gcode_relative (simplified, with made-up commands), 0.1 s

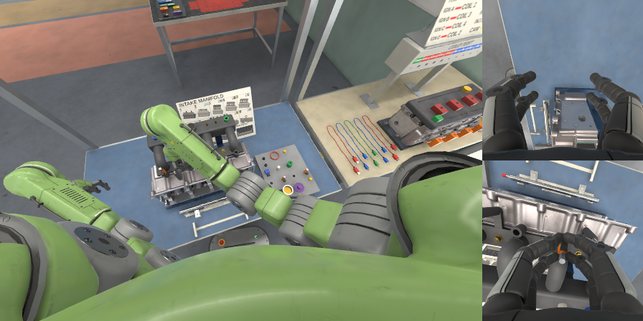R 423 163 305, 0 0 -100, -42 91 0, 0, tips 18 -5 146, 18 8 146, -18 11 147, -18 -14 147. L 335 518 237, 0 -1 -100, 98 18 0, 84, tips 18 50 146, 18 -50 147, -18 -50 147, -18 50 147. Base. Camera 95 -6 921, 45 -7 -89, -14 -99 0

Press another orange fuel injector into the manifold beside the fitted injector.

T1 G91 G1 X-0.5 Y0.2 Z-1.5
T2 G91 G1 X0.0 Y0.0 Z0.0 A0.0 B0.0 C0.0 S84.3
